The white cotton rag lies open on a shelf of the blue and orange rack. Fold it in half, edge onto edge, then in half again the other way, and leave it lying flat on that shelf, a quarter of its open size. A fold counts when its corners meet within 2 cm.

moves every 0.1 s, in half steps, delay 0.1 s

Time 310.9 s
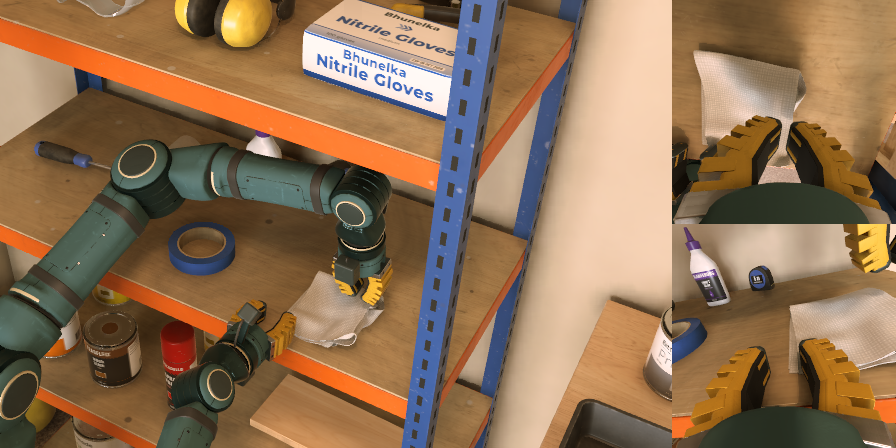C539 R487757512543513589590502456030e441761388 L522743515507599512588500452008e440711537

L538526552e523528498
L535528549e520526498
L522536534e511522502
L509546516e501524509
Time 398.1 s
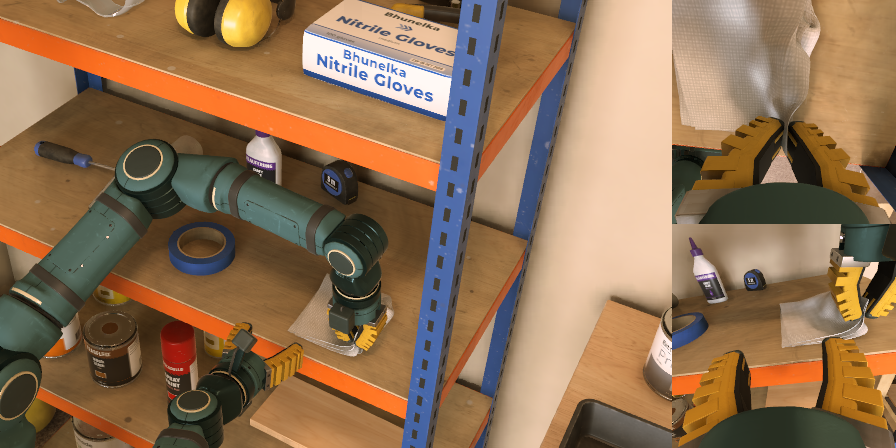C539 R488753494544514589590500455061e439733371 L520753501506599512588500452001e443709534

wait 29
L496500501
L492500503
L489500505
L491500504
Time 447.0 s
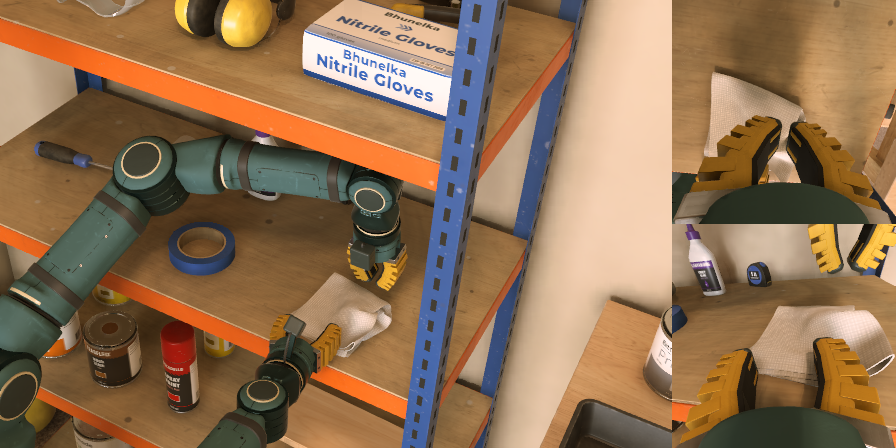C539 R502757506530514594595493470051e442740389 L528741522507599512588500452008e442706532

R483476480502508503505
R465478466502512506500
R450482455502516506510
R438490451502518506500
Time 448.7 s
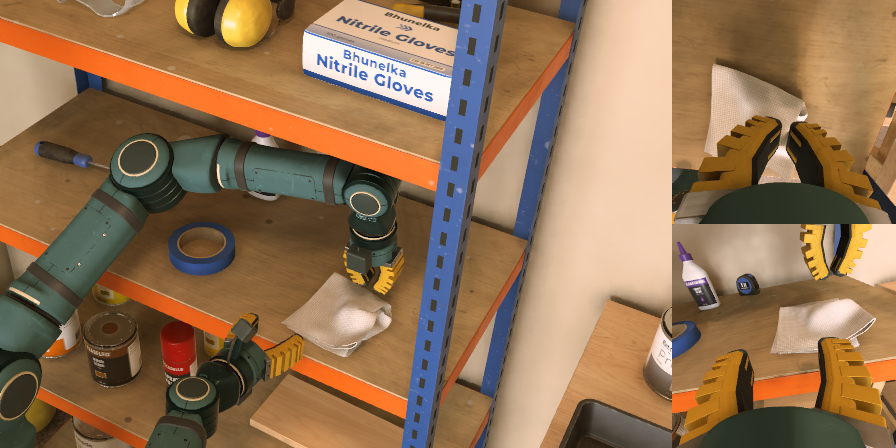C539 R489752499551514585585501448047e440735375 L526741519507599512588500452008e441705533

R535510569500532500480e503500599 L469510451
R528514556500526500500 L468514452
R519520536500516500500 L475522462
R510522517 L484526475e496510508
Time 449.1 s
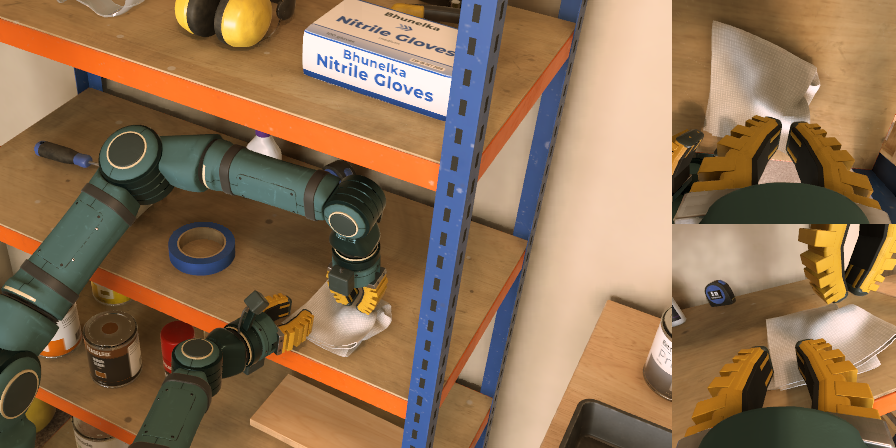C539 R496754512567514573573501432017e441736396 L519745509507599513588499452008e437702534

R505522506 L491532484
R501516502 L495536494
R500508500500500500497 L499536498
L502536499
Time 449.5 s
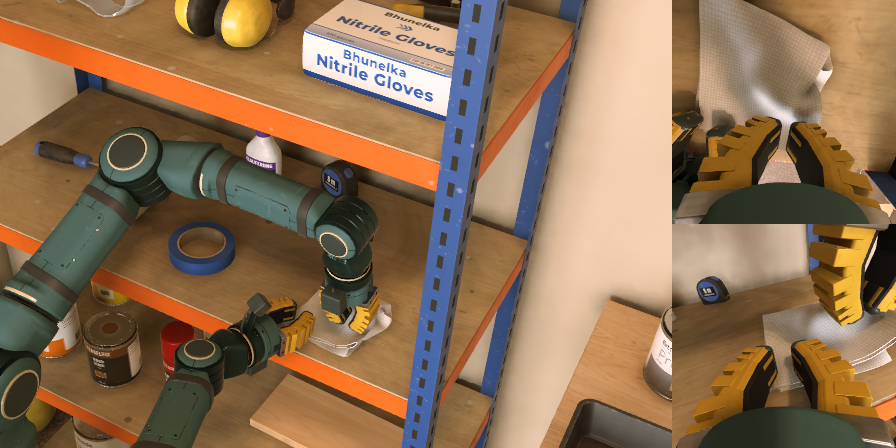C539 R497757513568514572573500431016e441739397 L517752507507599512588500452008e437705535

L505532496
L505528496
L504516499
hold
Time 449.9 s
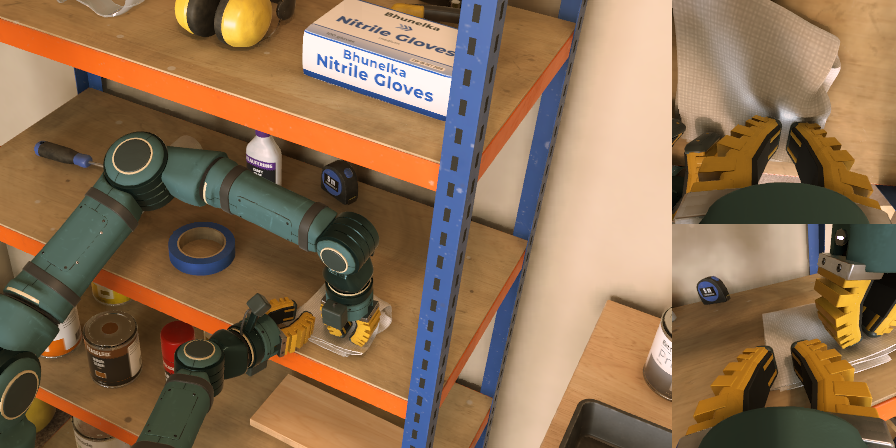C539 R497757513568514572573500431016e441739397 L518757506507599512588500452008e438707536

hold
hold
L508502497500500503500
L514504492
L519504489
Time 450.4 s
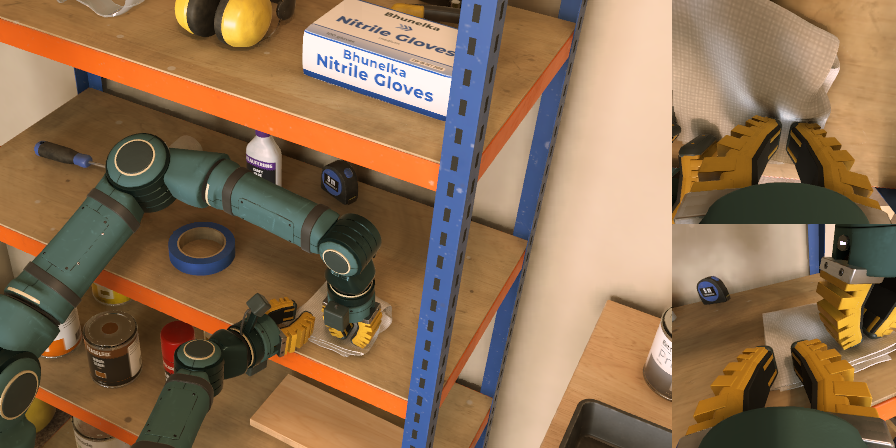C539 R497757513568514572573500431016e441739397 L519757506506599512588500452008e439707536

L521504488
L518504487
R501506502501500502500 L516504488e516512495
L513504493
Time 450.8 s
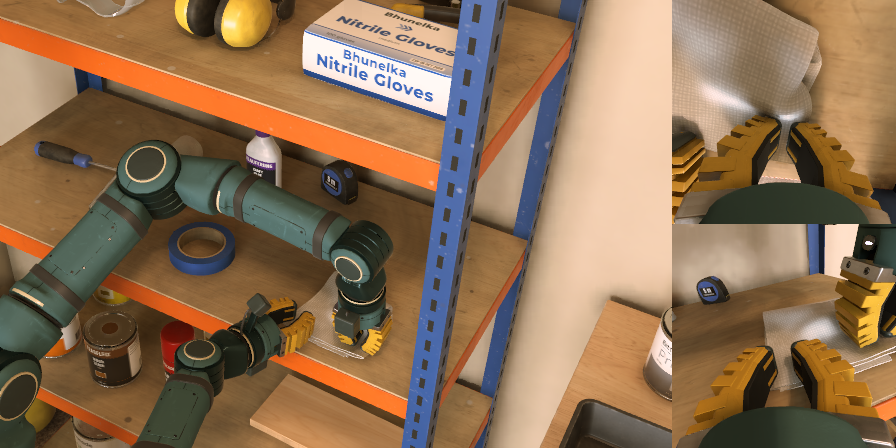C539 R497757513568514572573500431016e441739397 L523758503506599512588501452008e444709533

L508506497
hold
hold
hold
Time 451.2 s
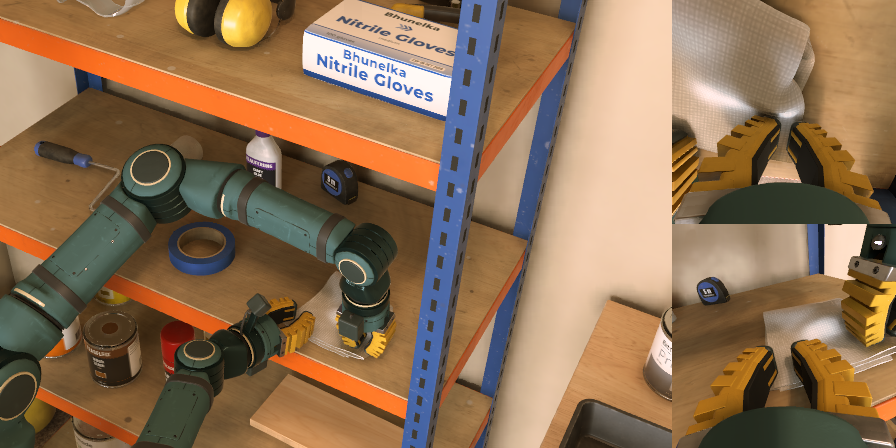C539 R497757513568514572573501431016e441739397 L524758503506599512588501452009e445710533

R500498500 L503504500499500498500
R498490497500500503504
R493482487498494501500 L502500499
R487476475500486500534 L500494500
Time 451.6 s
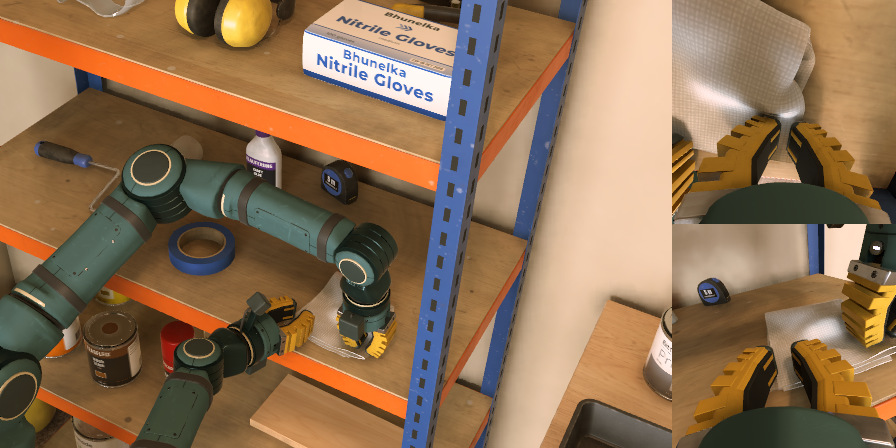C539 R496756513568514572573501431016e441738397 L524758503506599512588500452009e445710533

R476478450500476500500 L500482500
R465484434500470500540 L501470502
R463490428500470500500 L501456502
R466494436500472500500 L505448506
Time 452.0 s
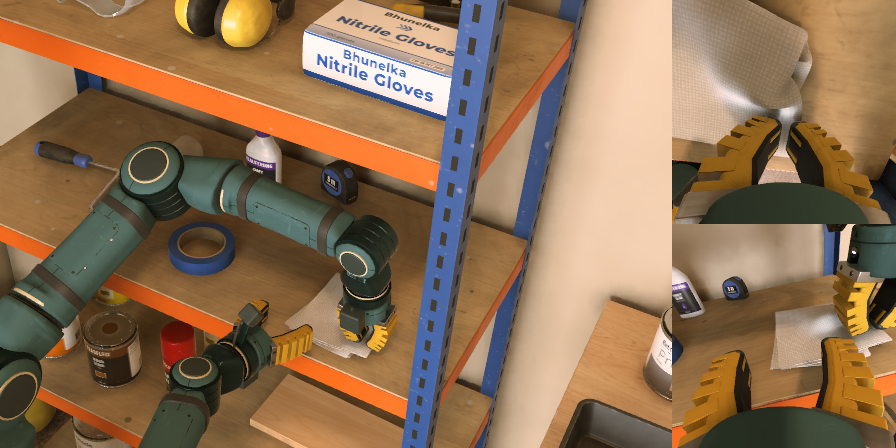C539 R490752500553514584584501446062e441734379 L524753503507599512588500452008e444707532

R475500456500480500500 L508446524e497486492
R502500503500502500500 L500502500
hold
hold
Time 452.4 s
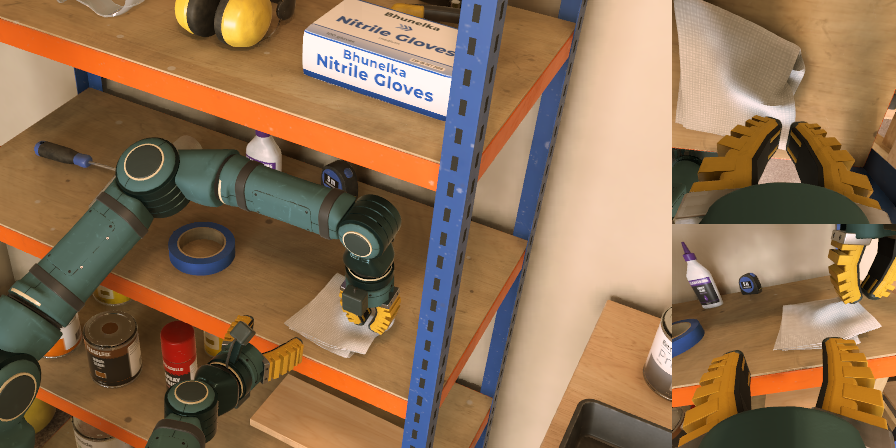C539 R488751497549514586587501450062e440734374 L524749503506599512588500452008e444706531

R500500497500500500500
hold
hold
R498500494500496500500 L509486526
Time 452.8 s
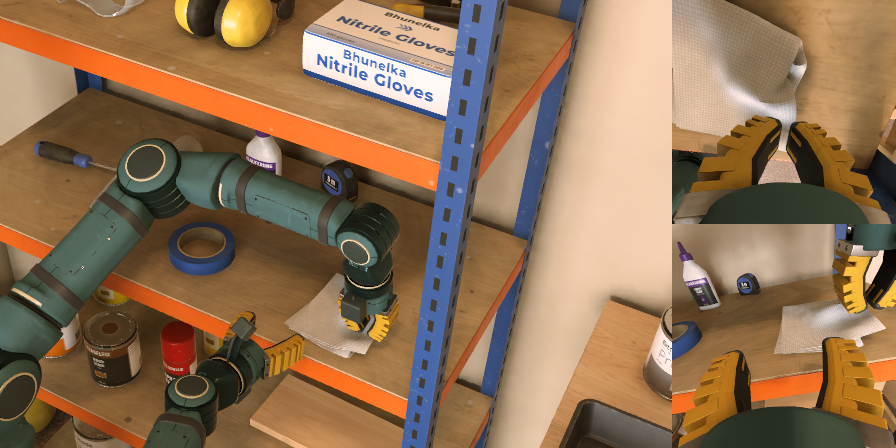C539 R488752498550514586587501450062e440734376 L525750503507599512588500452008e444706531

R491498484500492500500 L514466549
R490496480499492498500 L517456564
R490496483499492498500 L518458566
R495498489 L518474556
